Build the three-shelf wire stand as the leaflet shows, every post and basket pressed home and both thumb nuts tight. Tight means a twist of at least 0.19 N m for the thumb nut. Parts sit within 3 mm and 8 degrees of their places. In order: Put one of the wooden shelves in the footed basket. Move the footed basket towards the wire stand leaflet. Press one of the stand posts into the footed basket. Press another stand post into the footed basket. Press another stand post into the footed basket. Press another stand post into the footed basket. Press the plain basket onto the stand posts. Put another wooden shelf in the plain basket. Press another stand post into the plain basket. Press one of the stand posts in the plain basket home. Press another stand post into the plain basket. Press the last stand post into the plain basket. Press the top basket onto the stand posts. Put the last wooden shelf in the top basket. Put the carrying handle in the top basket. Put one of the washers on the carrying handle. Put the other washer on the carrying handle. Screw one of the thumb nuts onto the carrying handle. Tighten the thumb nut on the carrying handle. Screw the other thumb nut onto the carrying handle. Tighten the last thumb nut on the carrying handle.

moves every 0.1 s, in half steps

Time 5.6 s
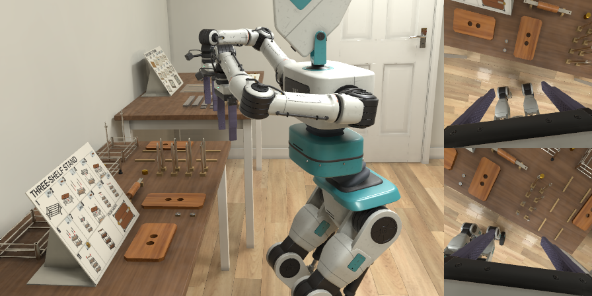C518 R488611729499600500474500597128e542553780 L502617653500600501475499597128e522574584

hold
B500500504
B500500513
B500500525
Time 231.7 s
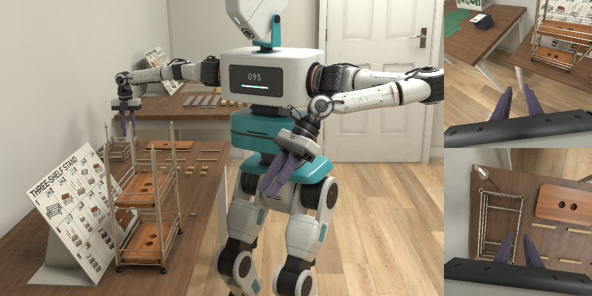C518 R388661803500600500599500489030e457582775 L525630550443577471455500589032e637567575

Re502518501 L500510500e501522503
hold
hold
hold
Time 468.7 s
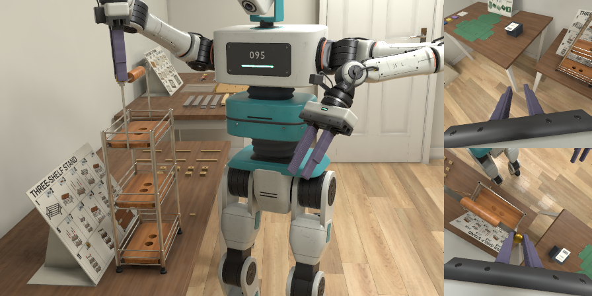C518 R439550545501600499538499407025e436515613 L541603517448577463441500581032e648544559

hold
hold
hold
R500500500500500500514
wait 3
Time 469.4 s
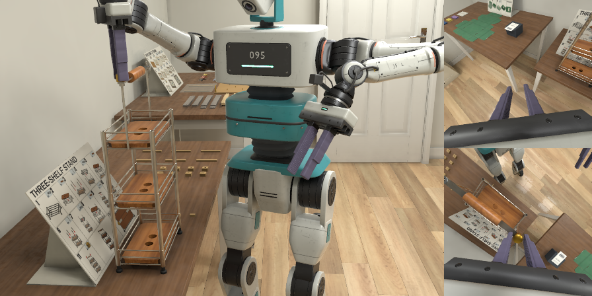C518 R439550545501600499541499409039e436516613 L541603517448577462441500581032e648544559

hold
hold
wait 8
R500500500500490500500
R500500500500466500500
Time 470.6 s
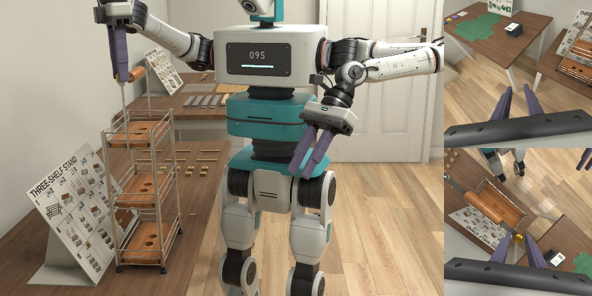C518 R439550545501600499547499412039e436516613 L541603517448577462441500581032e648544559

R500500500500448500500
R500500500500440500500
R500500500499438502500
R500500500499438502500
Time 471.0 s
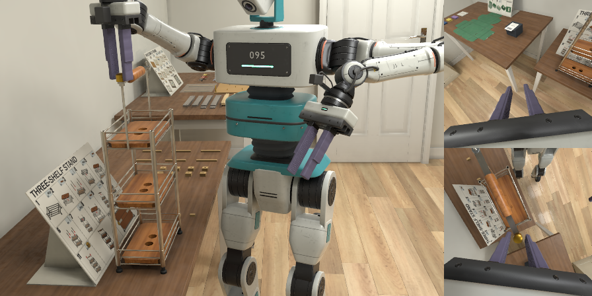C518 R439549545501600499581499441039e436516613 L541603517448577463441500581032e648544559

R498500499500448500500
R498500499500472500500
hold
R500500500
hold
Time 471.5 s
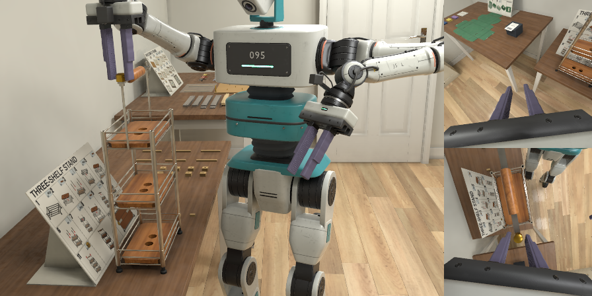C518 R439549545501600499590499457039e436516613 L541603517448577462441500581032e648544559

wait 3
R500500500500500500493
hold
hold
R500500500500500500493
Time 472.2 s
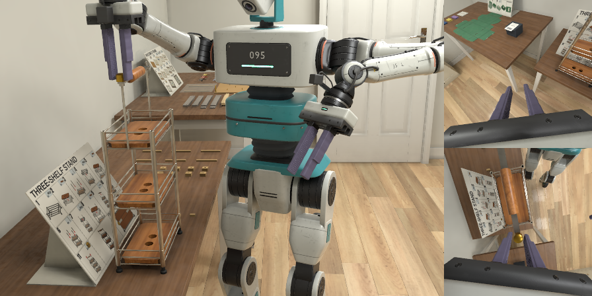C518 R439549545501600499590499457032e436516613 L541603517448577462441500581032e648544559

hold
R500500500502500501493
hold
R500500500500500500493
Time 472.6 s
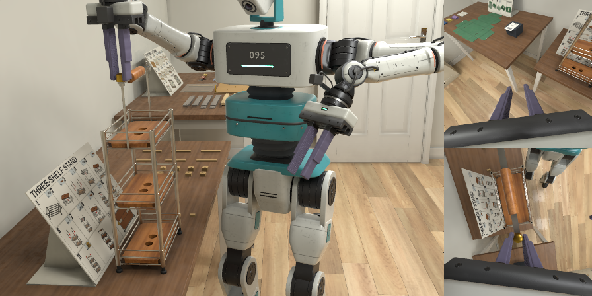C518 R439549545500600499590499457024e437516612 L541603517448577462441500581032e648544559

hold
hold
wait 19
R500500500500504500500
R500500500500512500500
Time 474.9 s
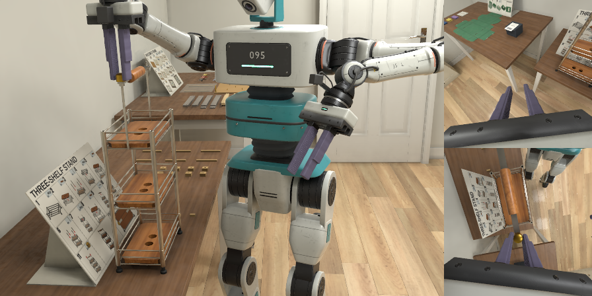C518 R439549545500600499590499455024e437516612 L541603517448577462441500581032e648544559

R500500500500520500500
R500500500500520500500
R500500500500494500500
hold
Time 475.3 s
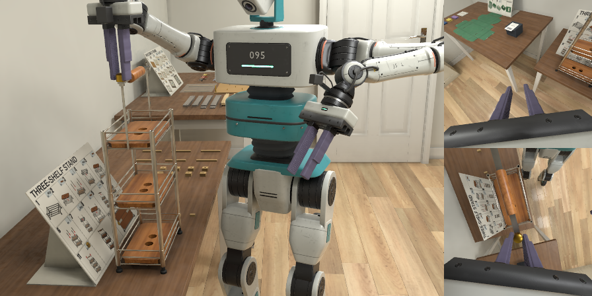C518 R439549545500600499588500452024e436516612 L541603517448577463441500581032e648544559

hold
hold
hold
R500500500500500500514
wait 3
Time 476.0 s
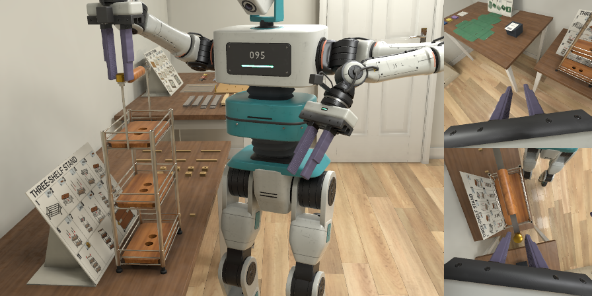C518 R439549545500600499588500453038e436516612 L541603517448577462441500581032e648544559

hold
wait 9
R500486500e513482501
R496470502500500500506e523466505
R476460511500494500500e520462513
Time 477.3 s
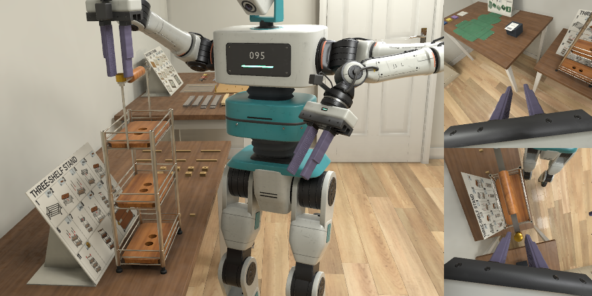C518 R439546545500600500588500453038e439513613 L541603517448577462441500581032e648544559

R452464524500488500500e510466518
R427480536500486500500
R413496544500484500500e469494534
R411510550502482501500
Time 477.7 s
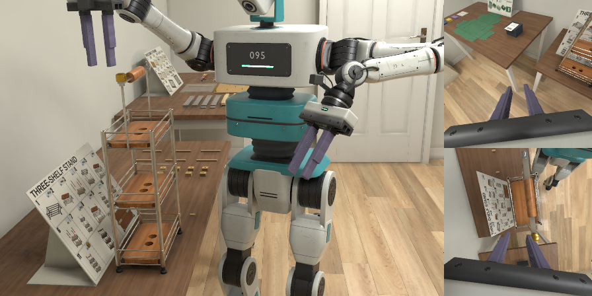C518 R425542552501600500593499462044e437508618 L541603517448577463441500581032e648544559

R420520555502482501500
R430534562500484500500e440506568
R439548566500486500500
R454560568501488498500
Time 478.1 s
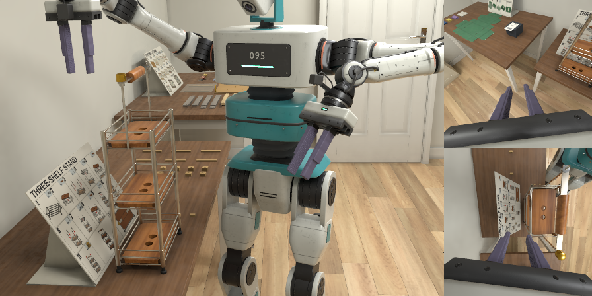C518 R409549565500600500597500474044e424511633 L541603517448577463441500581032e648544560

R464570567501490498500
R471574567500490500500
R474572567500492500500
R474570567500492500500e467536574
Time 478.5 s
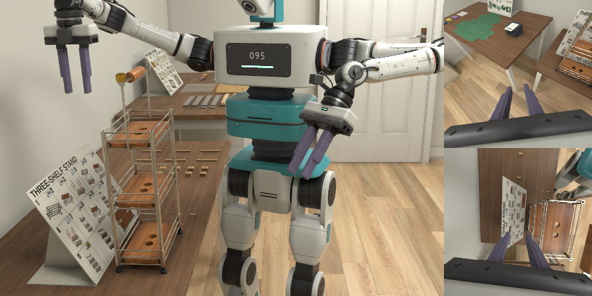C518 R402565580500600500598500481044e413519651 L541603517448577463441500581032e648544560

R474570567503492499500
R475568569501492498500
R474566574500494500500
R480558580500494500500
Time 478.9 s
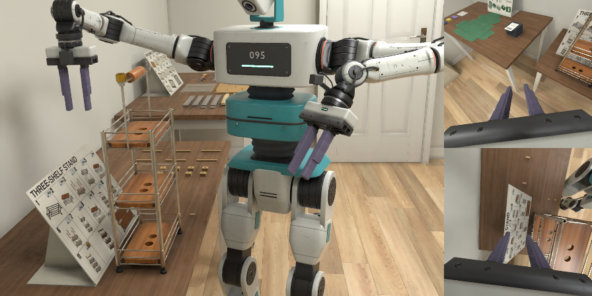C518 R397580595500600500599500487044e408529668 L541603517448577463441500581032e648544559

R484552585
R487548587501498498500
R488546590501498498500
R489542592
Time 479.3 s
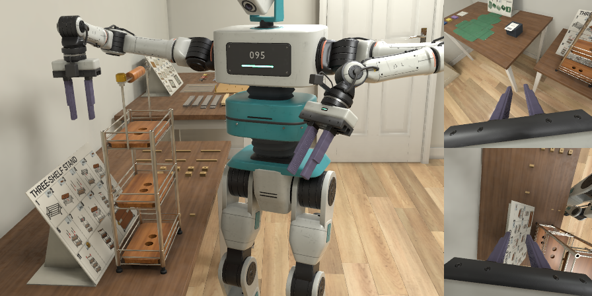C518 R393591614501600500599499489044e408542686 L541603517448577463441500581032e648544560

R491540596
R494538596
R494536596
R491532596
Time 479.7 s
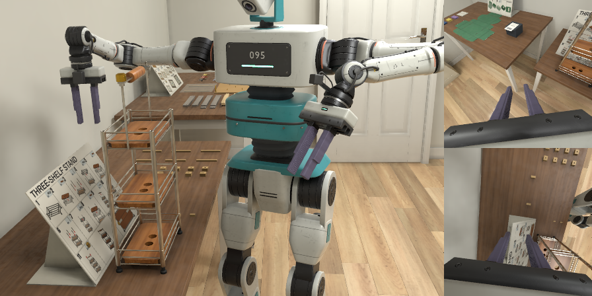C518 R392599635501600499599499489044e415557702 L541603517448577463441500581032e648544560

R486530596e544546561
R485528595e548524562
R484524596e551506561
R483522598e554492560
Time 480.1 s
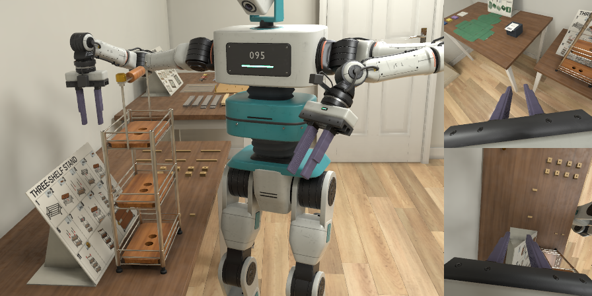C518 R389605656501600500599499489044e425564716 L541603517448577463441500581032e648544560

R482522600e556482557
R478520598e555470552
R476520596e551458547
R479520596502500501500e548454540
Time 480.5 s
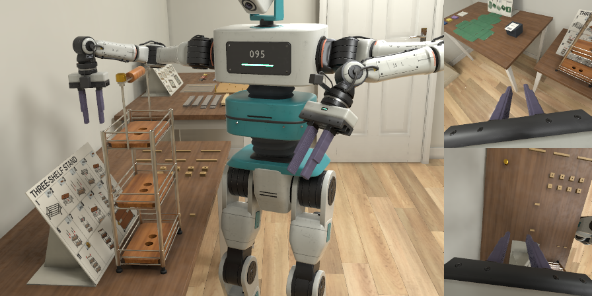C518 R384610677501600500599499489044e437558728 L541603517448577463441500581032e648544559

R480518594
R479516596
R480516599
R477512599
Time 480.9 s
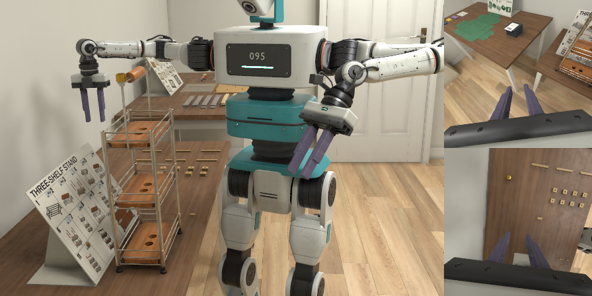C518 R380613698501600500599499489044e446554733 L541603517448577462441500581032e648544560

R476512601e516504508
R476510601
R478508598
R478506598
